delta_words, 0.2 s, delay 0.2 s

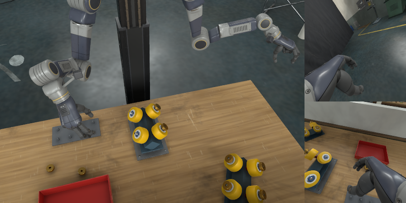R -226 717 507, 42 87 25, 15 21 -97, 56, tips 15 13 124, 24 83 125, 6 84 125, -10 40 66, -21 39 59. L 666 789 946, 20 97 -14, -94 23 26, 62, tips 15 -8 124, 24 -85 125, 6 -85 125, -10 -40 67, -21 -39 59. Base. Camera 870, 0 76 65, 100 0 0

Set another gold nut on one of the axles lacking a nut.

R left 48 down 9 near 30 tipnear 7 ccw 14 tipleft 5 close 4t500501500i500498500m500498500r500500501l500500500 L right 0 open 1t500500500i500501500m500500500r500500500l500500500 B500500500
